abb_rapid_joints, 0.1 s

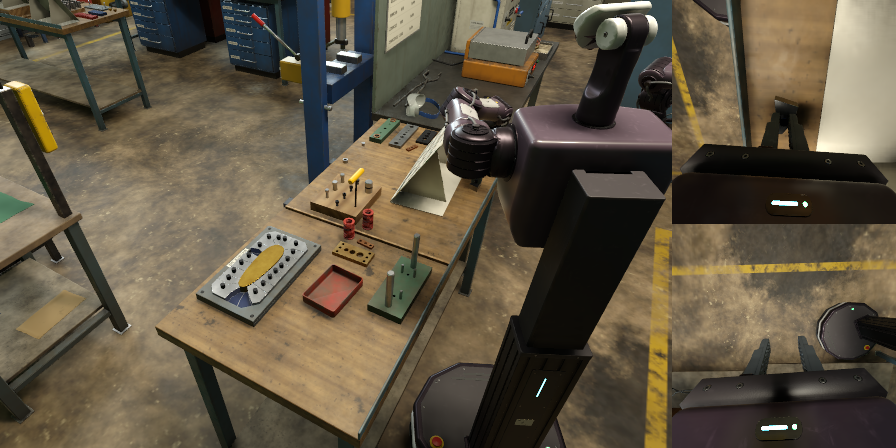R joints 133 58 -139 105 -84 12 59, 439 -394 1074, -7 -18 -98, -93 38 0, 40. L joints 86 -1 -119 43 -66 17 112, 600 50 895, 0 0 -100, 47 88 0, 12. Torso joints 812. Base. Camera -819 451 1826, 77 7 -63, 7 -100 -2
T_ROB_R: MoveAbsJ [133.3,57.8,-139.0,104.7,-84.2,12.4,59.5], vmax, fine, tool0;
T_ROB_R: g_MoveTo 39.7;
T_ROB_L: MoveAbsJ [85.7,-1.1,-118.6,43.5,-66.3,17.0,111.6], vmax, fine, tool0;
T_ROB_L: g_MoveTo 12.3;
Set_torso [811.7];
Set_base [0.0,0.0,0.0];

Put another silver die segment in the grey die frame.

T_ROB_R: MoveAbsJ [133.4,57.8,-139.0,104.9,-84.2,12.4,59.6], vmax, fine, tool0;
T_ROB_L: MoveAbsJ [87.6,0.6,-117.1,46.8,-67.7,16.3,112.3], vmax, fine, tool0;
T_ROB_L: g_MoveTo 0.3;
